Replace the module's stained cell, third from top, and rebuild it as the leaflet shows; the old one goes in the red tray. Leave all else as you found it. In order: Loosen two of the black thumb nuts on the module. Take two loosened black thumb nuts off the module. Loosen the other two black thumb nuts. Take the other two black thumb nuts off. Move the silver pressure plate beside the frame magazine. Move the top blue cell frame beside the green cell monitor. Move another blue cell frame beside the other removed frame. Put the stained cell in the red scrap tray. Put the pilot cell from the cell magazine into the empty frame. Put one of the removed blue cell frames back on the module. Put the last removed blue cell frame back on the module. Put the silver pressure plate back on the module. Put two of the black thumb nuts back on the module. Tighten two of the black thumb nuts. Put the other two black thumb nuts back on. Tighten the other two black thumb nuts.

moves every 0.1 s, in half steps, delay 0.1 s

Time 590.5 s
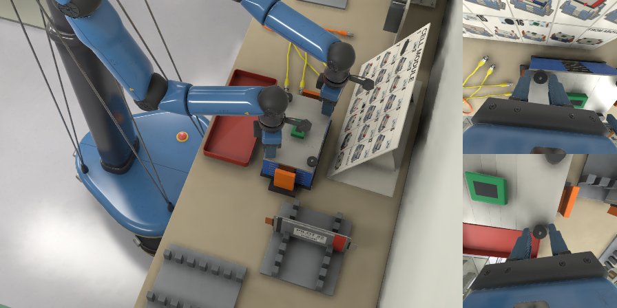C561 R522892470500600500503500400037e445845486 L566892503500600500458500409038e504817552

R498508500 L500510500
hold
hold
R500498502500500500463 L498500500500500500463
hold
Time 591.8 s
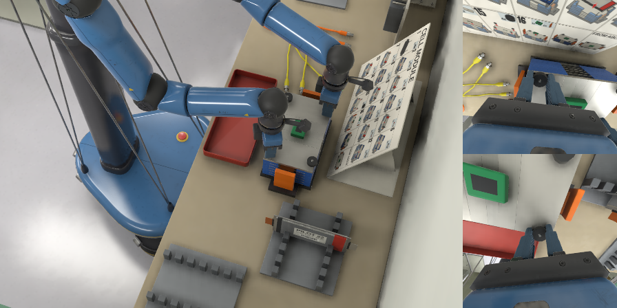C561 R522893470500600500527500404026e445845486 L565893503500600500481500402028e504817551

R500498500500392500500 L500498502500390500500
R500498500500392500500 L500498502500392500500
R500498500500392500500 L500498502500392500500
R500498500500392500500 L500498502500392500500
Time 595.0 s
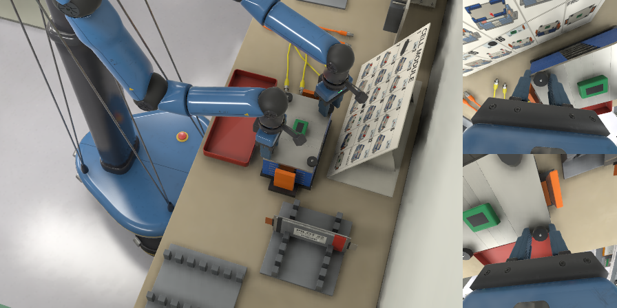C561 R522893470500600500457500410037e445845486 L566893503500600500421500439037e504817552

hold
hold
hold
R500500500500546500500 L500500500500546500500
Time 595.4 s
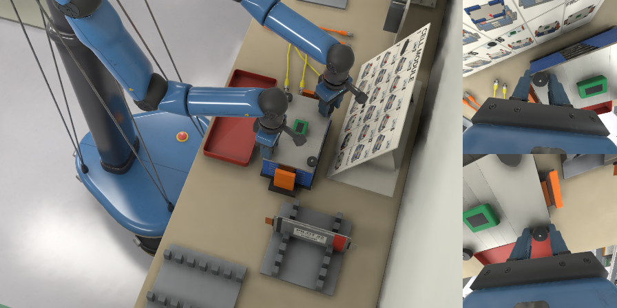C561 R522893470500600500457500410037e445845486 L566893503500600500421500439037e504817552

R500500500500592500500 L500500500500592500500
R498498500500606500500 L500500500500606500500
R498498500500608500500 L500500500500608500500
R500500500500608500500 L500498500500608500500
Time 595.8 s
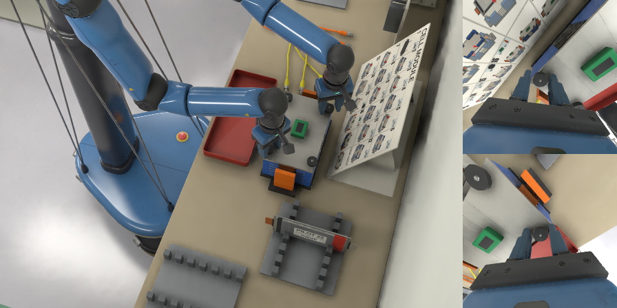C561 R522893470500600500411500455037e445845486 L566893503500600500400500500037e504817551

R500500500500608500500 L498498500500608500500
R500500502500608500500 L498500502500608500500
R500500502500608500500 L500500500500608500500
R500498500500608500500 L500498500500608500500
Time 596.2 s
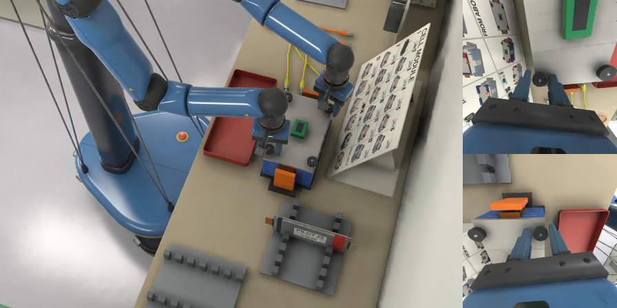C561 R522893470500600500407500536037e445845486 L566893503500600500432500574037e504817552

R498498500500608500500 L500498500500608500500
R498500500500608500500 L500500500502606500500
R500500500500606500500 L500500500500606500500
R500500500500606500500 L498500500500608500500
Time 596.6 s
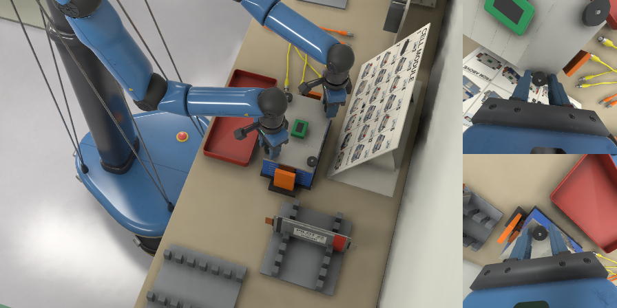C561 R522893470500600500464500593037e445845486 L566893503500600500508500600037e504817551

R500498500500608500500 L498500502500608500500
R500498500500608500500 L500498500500608500500
R500500500500608500500 L500498500500608500500
R500500500500608500500 L500498500500608500500
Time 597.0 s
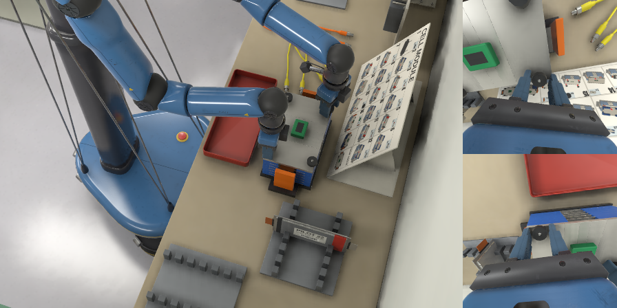C561 R522893470500600500544500590037e445845486 L566893503500600500579500561037e504817552

R500500500500606500500 L500500500502606500500
R498498500500606500500 L500500500502606500500
R498498500500608498500 L500500500500608500500
R500500500500608498500 L498500500500608500500
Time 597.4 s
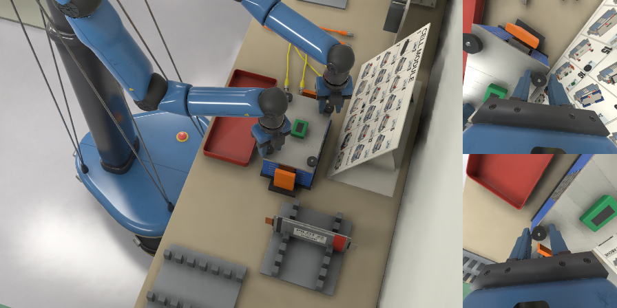C561 R522893470500600500596500529037e445845486 L566893503500600500599500483037e505816551

R500500500502608500500 L498500500500608500500
R500500500502608500500 L500498500500608500500
R500500500500608500500 L500498500500606500500
R500500502500608500500 L500500500500608500500
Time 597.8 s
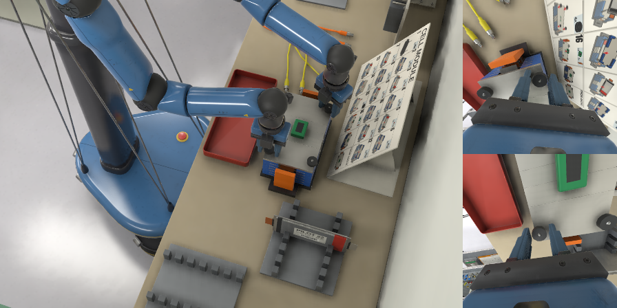C561 R522893470500600500586500448037e445845486 L566892503500600500554500416037e504817551

R500498502500606500500 L500500500500608500500
R498498500500606500500 L500498500500606500500
R498498500500600500500 L498500502500600500500
R500500500500562500500 L498500502500562500500
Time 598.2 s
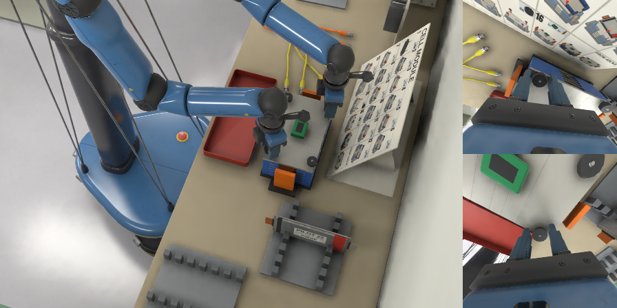C561 R522893470500600500521500402037e445845486 L566892503500600500475500403037e504817551

R500500500 L500500500500520500500
R500500500500502500500
R500500500500500500463 L500498500500500500463
hold
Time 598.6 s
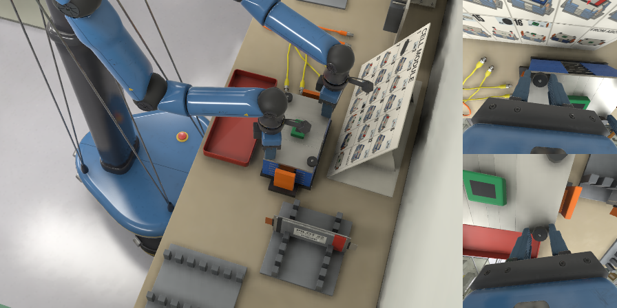C561 R522893470500600500503500400037e445845486 L566893503500600500458500409037e504817551

hold
hold
hold
hold
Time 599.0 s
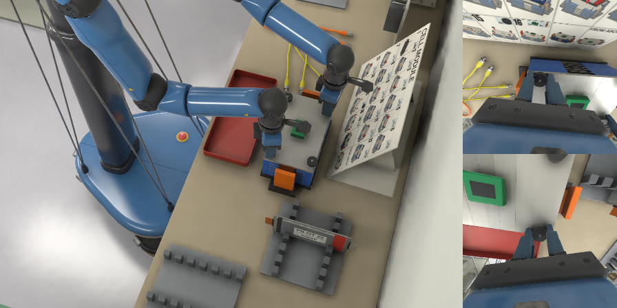C561 R522893470500600500503500400028e445845486 L565893503500600500458500409026e504817551

R498498500500492500500 L500500502500492500500
R498498500500454500500 L500500502500454500500
R498498500500414500500 L500500502500412500500
R498498500500396500500 L500500502500394500500
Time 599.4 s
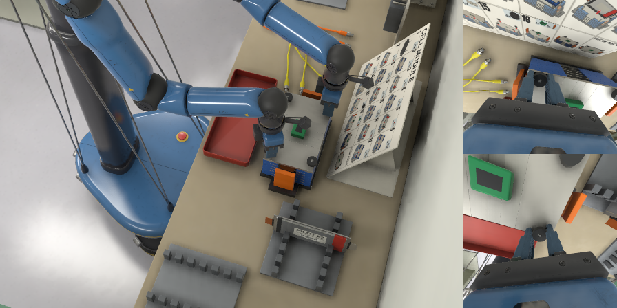C561 R522893470500600500536500407028e445845486 L565893503500600500491500400026e504817551

R500498500500392500500 L500500502500392500500
R500498498500390500500 L500500502500392500500
R500498498500390500500 L500500502500390500500
R500498498500392500500 L500500502500390500500
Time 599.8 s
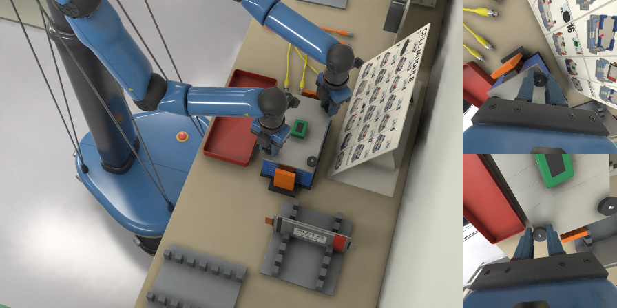C561 R522893470500600500593500464028e445845486 L565893503500600500567500426026e504817551

R500498498500392500500 L500500502500390500500
R502498498500390498500 L500500502500390500500
R502498498500390498500 L500500500500392500500
R502498498500392498500 L500500500500392500500
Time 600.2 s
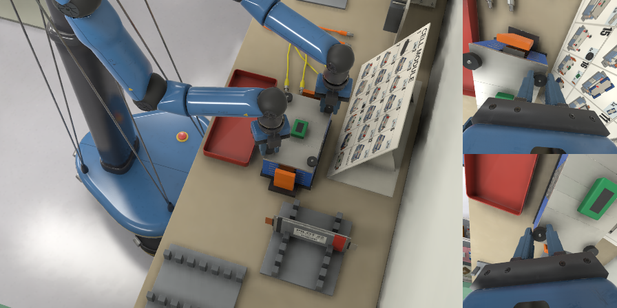C561 R522893470500600500589500545028e445845486 L565892503500600500600500500026e504817551

R504498498500392498500 L500498500500392500500
R504498498500392498500 L500498502500392500500
R504498500500392498500 L500498500500392500500
R504498500500390498500 L500498500500392500500
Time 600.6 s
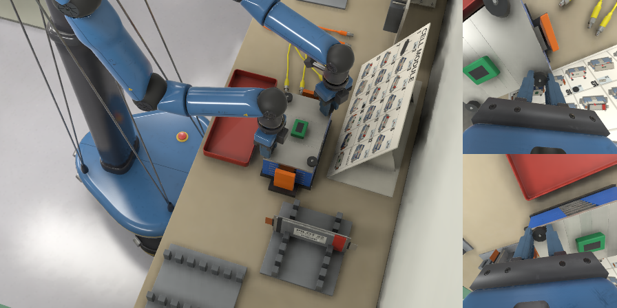C561 R522893470500600500528500596028e445845486 L565892503500600500568500574026e504817552

R504498500500390498500 L500498500500392500500
R504498500500392498500 L502498500500392500500
R504498500500392498500 L502498500500392500500
R504498502500390498500 L502498502500392500500
